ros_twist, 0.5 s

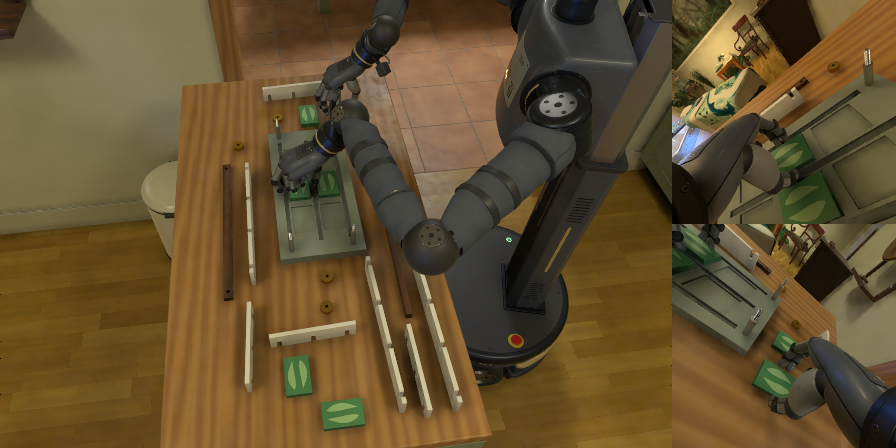R 506 -60 23, 0 0 -100, 96 27 0, 46, tips 14 15 124, 24 77 125, 6 77 125, -10 43 56, -22 41 51. L 557 224 34, 2 0 -100, -96 -28 -2, 42, tips 15 -19 124, 24 -76 125, 6 -76 125, -10 -40 64, -21 -40 57. Base. Camera 365 1006 930, 9 -61 -79, -99 -14 0

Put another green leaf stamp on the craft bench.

right_twist: {linear: {x: 0.018, y: 0.001, z: 0.057}, angular: {x: 0.00, y: 0.00, z: 0.00}}
right_gripper: {position: 0.049}
right_thumb: {thumb_x: 0.002, thumb_y: 0.001, thumb_z: 0.000}
right_index: {index_x: 0.000, index_y: 0.000, index_z: 0.000}
right_middle: {middle_x: 0.000, middle_y: 0.000, middle_z: 0.000}
right_ring: {ring_x: 0.000, ring_y: -0.004, ring_z: 0.012}
right_little: {little_x: 0.000, little_y: -0.004, little_z: 0.009}
left_twist: {linear: {x: -0.004, y: 0.006, z: 0.042}, angular: {x: 0.00, y: 0.00, z: 0.00}}
left_gripper: {position: 0.026}
left_thumb: {thumb_x: 0.000, thumb_y: -0.012, thumb_z: -0.004}
left_index: {index_x: 0.001, index_y: 0.007, index_z: 0.000}
left_middle: {middle_x: 0.000, middle_y: 0.007, middle_z: -0.001}
left_ring: {ring_x: 0.000, ring_y: -0.002, ring_z: -0.008}
left_little: {little_x: -0.001, little_y: -0.002, little_z: -0.007}
cmd_vel: {linear: {x: 0.000, y: 0.000}, angular: {z: 0.000}}
